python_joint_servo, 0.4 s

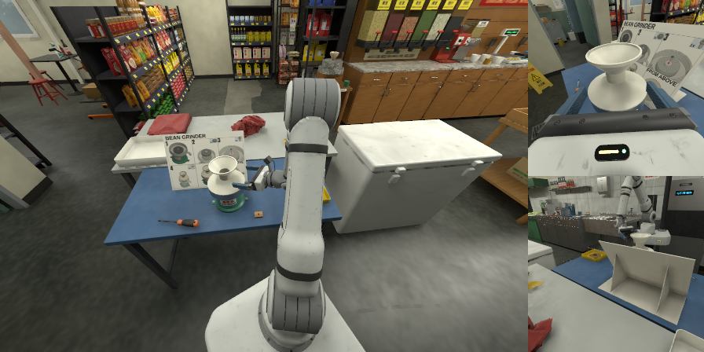R joints 34 31 132 103 70 18, 550 -84 1015, 76 59 -26, 61 -79 0, 110. Torso joints 522. Camera -4 110 1558, 64 -35 -68, -48 -88 0
arm.servo_j([0.595, 0.542, 2.297, 1.796, 1.228, 0.306])
arm.gripper.move(0.110)
torso.move(0.522)

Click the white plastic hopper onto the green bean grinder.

arm.servo_j([0.676, 0.398, 2.347, 1.698, 1.153, 0.420])
